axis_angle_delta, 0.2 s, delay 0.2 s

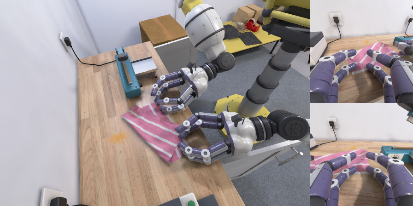R 888 -209 906, 94 -25 -24, -26 -97 0, 33, tips 30 -29 234, 29 29 234, -29 29 234, -29 -30 234. L 947 1 905, 76 -60 -25, -62 -78 0, 35, tips 29 31 235, 29 -30 235, -29 -31 235, -29 31 235. Camera 1152 144 1469, -34 -51 -79, -76 64 -8

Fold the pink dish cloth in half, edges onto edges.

right position: 0.1 -0.1 -0.3; rotation: 0.19 -0.12 0.98 0.3; gripper: 3.3; thumb: 0.0 -0.1 0.0; index: 0.0 0.0 0.0; middle: 0.0 0.1 0.0; ring: 0.0 0.1 0.0
left position: 0.2 0.1 -0.3; rotation: -0.20 -0.40 0.90 0.6; gripper: 3.5; thumb: 0.0 0.0 0.0; index: 0.0 0.0 0.0; middle: 0.0 0.0 0.0; ring: 0.0 0.0 0.0
